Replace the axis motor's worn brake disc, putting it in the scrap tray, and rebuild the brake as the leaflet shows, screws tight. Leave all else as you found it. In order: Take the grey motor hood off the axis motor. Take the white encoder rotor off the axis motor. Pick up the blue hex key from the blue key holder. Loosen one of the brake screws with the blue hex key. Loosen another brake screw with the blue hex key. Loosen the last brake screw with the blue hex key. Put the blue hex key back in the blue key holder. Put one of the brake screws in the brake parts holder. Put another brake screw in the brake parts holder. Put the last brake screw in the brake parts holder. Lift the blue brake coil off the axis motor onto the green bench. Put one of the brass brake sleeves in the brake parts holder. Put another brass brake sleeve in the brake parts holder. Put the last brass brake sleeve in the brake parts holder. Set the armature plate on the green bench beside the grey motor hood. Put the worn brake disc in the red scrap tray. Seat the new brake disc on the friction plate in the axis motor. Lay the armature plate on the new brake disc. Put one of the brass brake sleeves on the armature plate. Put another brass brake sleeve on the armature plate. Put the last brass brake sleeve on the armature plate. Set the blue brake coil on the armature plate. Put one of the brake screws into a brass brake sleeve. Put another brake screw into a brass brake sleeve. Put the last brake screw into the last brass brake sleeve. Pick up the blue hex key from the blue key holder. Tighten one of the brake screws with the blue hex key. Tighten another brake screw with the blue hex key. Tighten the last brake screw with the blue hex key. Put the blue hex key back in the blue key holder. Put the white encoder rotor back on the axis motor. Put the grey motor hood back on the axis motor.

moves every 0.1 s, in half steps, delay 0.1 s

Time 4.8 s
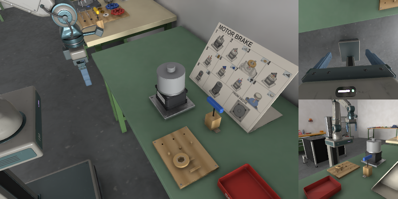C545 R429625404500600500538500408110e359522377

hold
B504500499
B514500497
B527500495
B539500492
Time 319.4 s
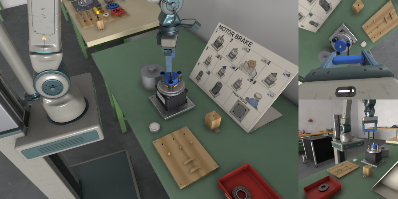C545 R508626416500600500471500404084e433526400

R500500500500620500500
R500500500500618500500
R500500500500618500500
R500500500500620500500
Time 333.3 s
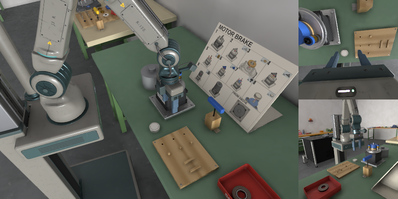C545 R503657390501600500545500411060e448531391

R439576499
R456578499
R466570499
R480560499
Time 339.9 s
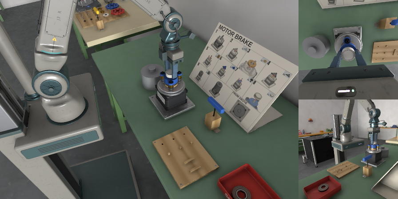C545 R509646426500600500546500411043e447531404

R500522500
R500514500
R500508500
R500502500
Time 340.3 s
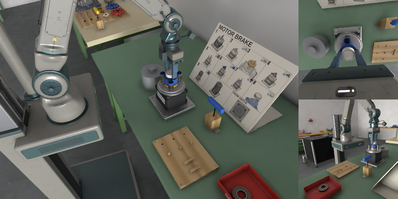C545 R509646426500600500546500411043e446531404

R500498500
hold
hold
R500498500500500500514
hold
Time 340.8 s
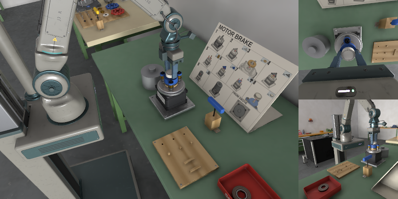C545 R509646426500600500546500411043e446531404

hold
hold
R500492500
R500478500
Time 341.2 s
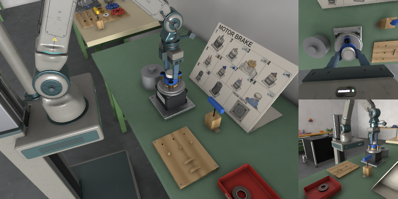C545 R509646427500600500546500411057e446531404

R495464509
R486456524
R477466547
R463490571
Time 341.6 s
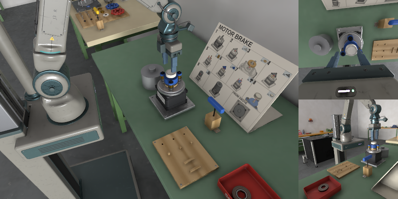C545 R507638430500600500546500411057e442529404

R455518584
R455540582
R458554577
R461560571
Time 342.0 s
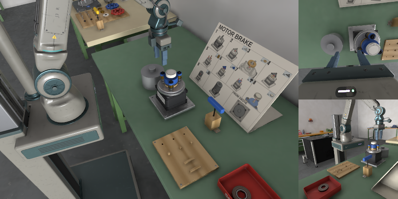C545 R498643447500600500546500411057e440530409

R464560565
R469554556
R475546545
R481540534
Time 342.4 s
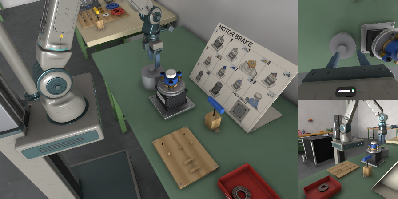C545 R490655461500600500546500411057e444534419

R487532522
R492522511
R497514504
hold
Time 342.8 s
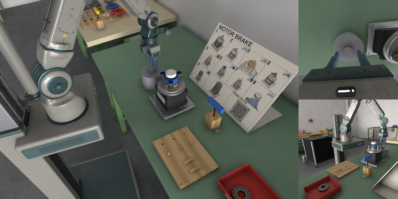C545 R488662465500600500546500411057e447537424

hold
hold
R500514500
R500530500
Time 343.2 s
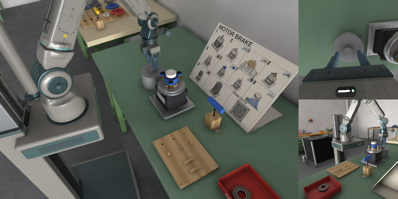C545 R488662465500600500546500411057e447538425

R500530500
R500520500500502500500
R500510498
hold
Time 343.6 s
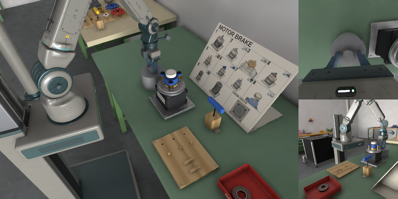C545 R488668465500600500545500411057e450540427

R500500500
R500500500500500500460
R500500500500500500460
R500500500500500500460
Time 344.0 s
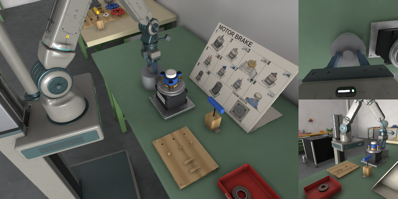C545 R488668465500600500545500411039e450541427

R500500500500500500490
R500500500500500500490
R500500500500500500490
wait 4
R500494500
R500486500
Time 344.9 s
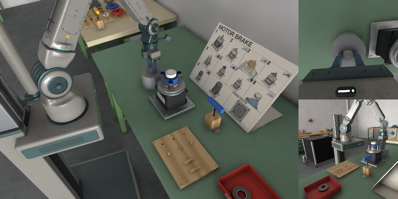C545 R488668465500600500545500411035e450541427

R503466496
R505444493
R506418489
R506404487
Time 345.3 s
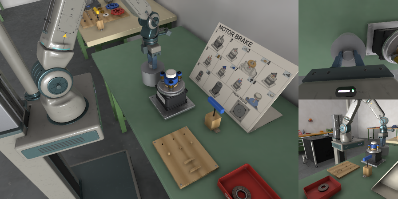C545 R489659464500600500545500411035e447537424

R510400485
R513402482500498500500
R516406472
R522408461
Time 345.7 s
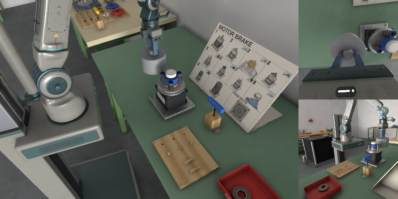C545 R491638460500600500546500411035e438530415

R528416450
R533426442
R539442431
R542460419
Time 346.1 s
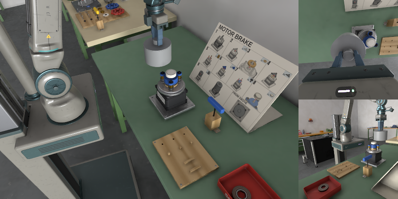C545 R497620449500600500546500411035e431526406

R545474414
R545488418
R536514433
R525540453
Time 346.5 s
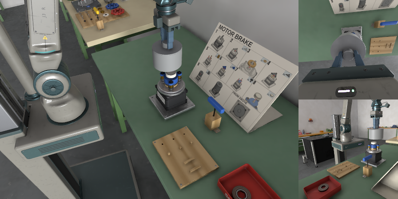C545 R507616431500600500546500411035e431525402

R512562475
R503572492
R498568500
R498554500
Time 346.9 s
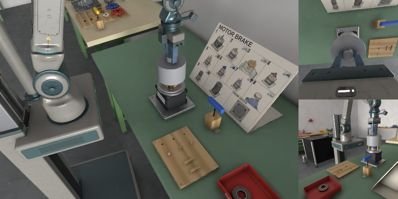C545 R509630427500600500546500411035e437527402

R498536500
R500522500
R500510500
hold
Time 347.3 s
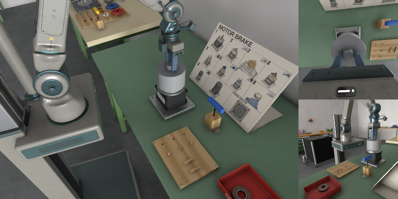C545 R509638427500600500546500411035e441529404

hold
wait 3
R498500500
R498504500
R500508500
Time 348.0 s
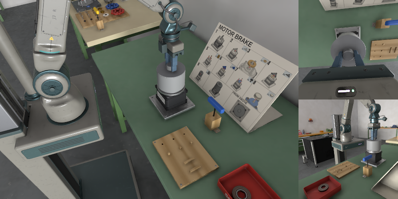C545 R509638427500600500546500411035e441529404

R500510500
R500506498
R500502500
R500500500
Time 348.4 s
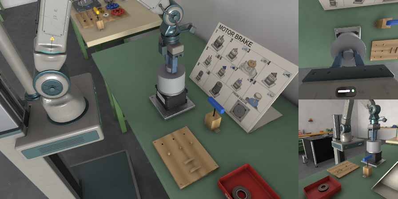C545 R509640426500600500546500411035e442529404

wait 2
R500504500
R500514500
R500520500
R500526500
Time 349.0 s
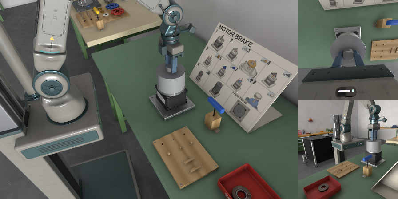C545 R509640426500600500546500411035e443530404

R500528500
hold
R498520500
R498510500
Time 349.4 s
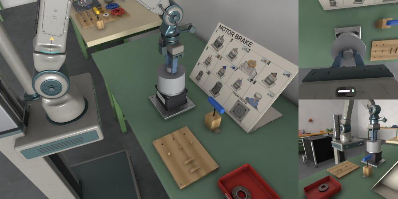C545 R509640426500600500546500411035e443530404

R498504500
R498498500
R500496500
hold
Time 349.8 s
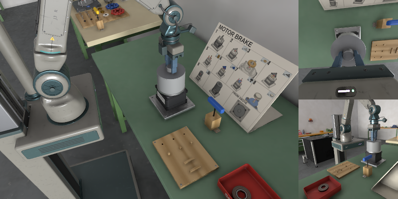C545 R509640426500600500546500411035e442530404

hold
R500496500500500500524
hold
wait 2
R500496500
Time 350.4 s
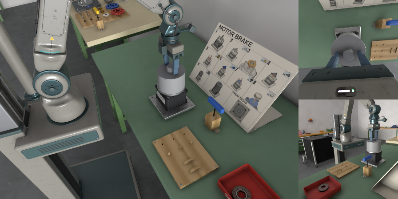C545 R509639427500600500546500411059e442529404

R498478500
R496456497
R487440492
R474432486
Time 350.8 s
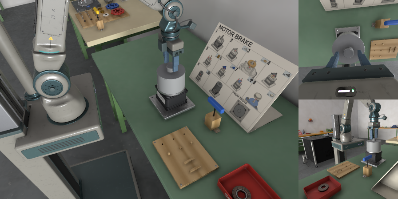C545 R509635426500600500546500411059e439528403

R455436477
R442448471
R442464471500500502500
R453478477
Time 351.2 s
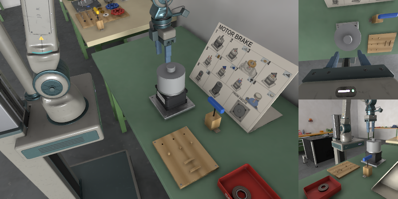C545 R500621422501600500546500411059e425523398

R476490486
R493496495
hold
hold
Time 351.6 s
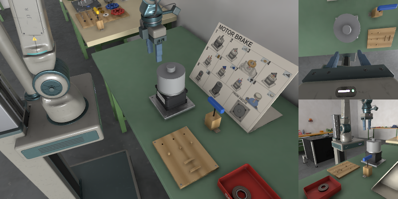C545 R493618418500600500546500411059e418522395

hold
hold
hold
hold
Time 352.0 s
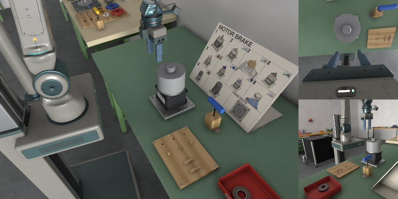C545 R493618418500600500546500411059e418522395

hold
hold
hold
hold
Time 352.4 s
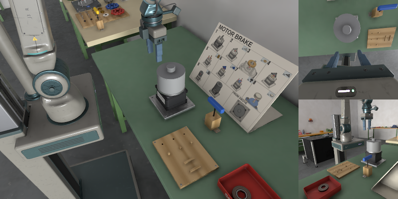C545 R493618418500600500546500411059e418522395

done
